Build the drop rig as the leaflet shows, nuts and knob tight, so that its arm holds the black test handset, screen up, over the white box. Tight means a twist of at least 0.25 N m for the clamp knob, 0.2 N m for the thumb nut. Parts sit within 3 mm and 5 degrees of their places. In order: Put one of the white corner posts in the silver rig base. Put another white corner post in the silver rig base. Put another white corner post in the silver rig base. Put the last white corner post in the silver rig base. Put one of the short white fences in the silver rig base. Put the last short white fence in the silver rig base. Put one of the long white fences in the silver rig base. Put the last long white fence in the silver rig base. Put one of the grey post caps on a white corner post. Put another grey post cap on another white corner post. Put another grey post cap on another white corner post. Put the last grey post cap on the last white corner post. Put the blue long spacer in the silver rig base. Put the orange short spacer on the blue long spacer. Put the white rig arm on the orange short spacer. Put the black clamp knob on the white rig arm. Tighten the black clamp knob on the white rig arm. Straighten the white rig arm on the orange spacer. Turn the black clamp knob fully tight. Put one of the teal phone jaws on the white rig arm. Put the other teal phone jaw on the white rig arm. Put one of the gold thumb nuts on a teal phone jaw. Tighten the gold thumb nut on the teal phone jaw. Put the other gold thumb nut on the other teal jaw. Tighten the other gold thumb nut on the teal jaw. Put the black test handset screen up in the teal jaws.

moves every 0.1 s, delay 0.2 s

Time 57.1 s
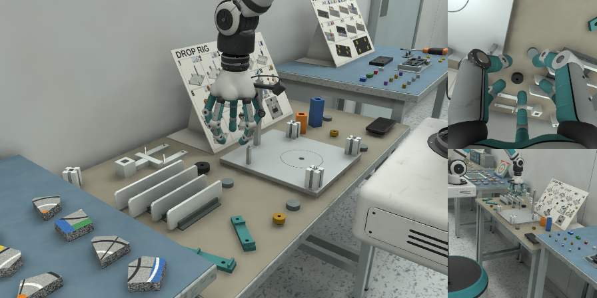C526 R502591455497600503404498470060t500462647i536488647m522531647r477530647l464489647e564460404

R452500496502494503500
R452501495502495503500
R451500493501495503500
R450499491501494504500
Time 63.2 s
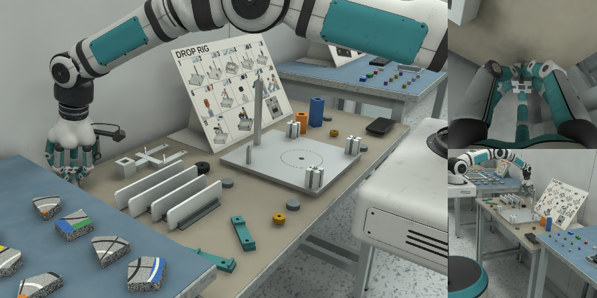C526 R413613446481598508420489441025t500483645i514492645m512515646r485521647l480494646e515515408

R502493499i487513490m484483486r514477485l523508486
R504487498
R505477497
R507469497i488514491m484483487
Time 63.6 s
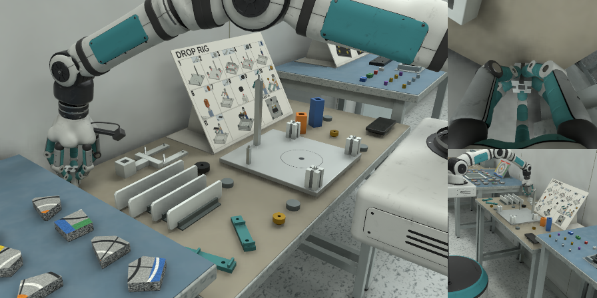C526 R414611446481598508420489441025t500483645i514492644m512515646r485520647l480494646e515514408

R510466497500501500500
R514468498500502500500
R525476500500504500500
R536484503500506500500i489515491m484483486r514476485
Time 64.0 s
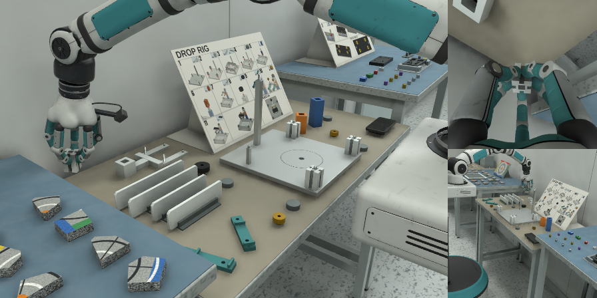C526 R417599445481598508419489442025t500483645i514493645m511516646r485520647l481494646e518504406

R543490506499509499500
R547494508499510499500
R549497509499510499500t499511495i494514494m487485489r513479487l519508488
R551497508499510499500t499512494i492514493m486483487r515477485l522509487
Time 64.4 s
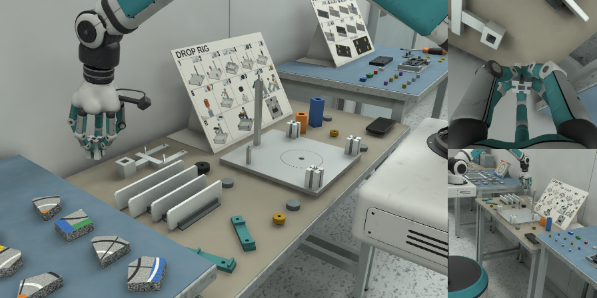C526 R435593447482598510413489452025t500484645i514494645m510517646r483520647l481493646e530485405

R551497507499511499500t499513493i490514492m485481485r516477484l523510485
R550497507500511499500t499513493
R549497507500510499500t499513493m486481486
R549495507499510499500t499513492i490513492l522511485
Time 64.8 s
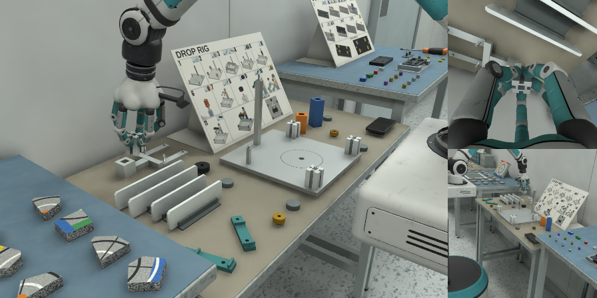C526 R454592450484598511407489465025t500484646i514495645m510517646r483520647l481493646e539476405

R549495507499510499500t499512492r517476483
R549495507499511499500t499512493i491513492
R549496506499511499500t498512493
R548496506500510499500t498512493m486481485
